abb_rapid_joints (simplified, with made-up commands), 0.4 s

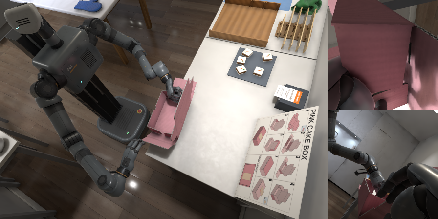R joints 29 35 10 70 112 -104 -76, 560 -254 885, -1 70 -72, -2 72 70, 41, tips 17 18 124, 26 75 125, 6 76 124, -15 77 121. L joints 16 31 -30 107 24 -36 -60, 659 110 846, 88 11 -47, -13 99 0, 0, tips 15 -35 108, 24 -50 109, 6 -45 63, -14 -43 57. Torso joints 582. Base. Camera 923 -342 1768, -33 33 -89, 89 43 -17
T_ROB_R: MoveAbsJ [29.3,34.7,10.0,70.0,112.2,-104.0,-75.7], v10, fine, tool0;
T_ROB_R: g_MoveTo 41.2;
T_ROB_R: Set_thumb [16.5,17.9,124.0];
T_ROB_R: Set_index [26.1,75.2,124.9];
T_ROB_R: Set_middle [5.6,76.0,124.4];
T_ROB_R: Set_ring [-15.2,76.6,121.1];
T_ROB_L: MoveAbsJ [16.3,30.8,-30.4,107.3,24.1,-35.7,-60.0], v10, fine, tool0;
T_ROB_L: g_MoveTo 0.0;
T_ROB_L: Set_thumb [15.3,-35.2,107.5];
T_ROB_L: Set_index [24.2,-49.7,108.9];
T_ROB_L: Set_middle [5.6,-45.0,63.0];
T_ROB_L: Set_ring [-13.6,-43.2,56.8];
Set_torso [581.8];
Set_base [0.0,0.0,0.0];

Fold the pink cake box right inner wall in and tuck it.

T_ROB_R: MoveAbsJ [40.1,32.7,7.3,56.8,105.5,-98.2,-78.6], v200, fine, tool0;
T_ROB_R: Set_thumb [16.4,17.8,124.0];
T_ROB_R: Set_index [25.8,75.4,124.9];
T_ROB_R: Set_middle [5.6,75.6,124.7];
T_ROB_R: Set_ring [-15.2,75.7,121.0];
T_ROB_L: MoveAbsJ [15.4,30.2,-30.9,106.1,22.5,-33.5,-61.1], v30, fine, tool0;
T_ROB_L: g_MoveTo 0.4;
T_ROB_L: Set_thumb [21.5,-56.8,95.1];
T_ROB_L: Set_index [23.2,-30.4,92.3];
T_ROB_L: Set_middle [5.6,-45.0,62.9];
T_ROB_L: Set_ring [-13.5,-43.2,56.8];
Set_base [0.1,0.0,0.0];
